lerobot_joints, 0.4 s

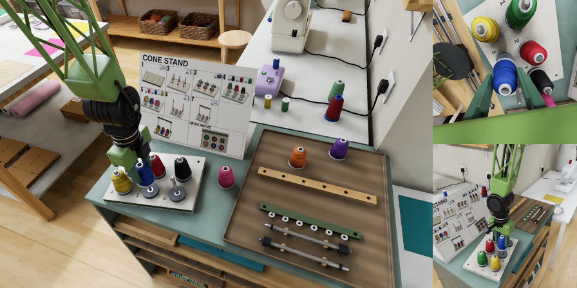R joints -12 48 121 0 11 -84, 718 143 115, 0 0 -100, 100 10 0, 46. Torso joints 855. Camera 435 -260 683, 60 34 -73, 44 -90 -6
{"j1.pos": -12.2, "j2.pos": 48.2, "j3.pos": 121.4, "j4.pos": 0.5, "j5.pos": 10.6, "j6.pos": -83.7, "grip.pos": 44, "t1.pos": 855.0}

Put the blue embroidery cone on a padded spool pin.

{"j1.pos": -12.2, "j2.pos": 49.1, "j3.pos": 121.4, "j4.pos": 0.5, "j5.pos": 9.7, "j6.pos": -83.8, "grip.pos": 36, "t1.pos": 855.0}
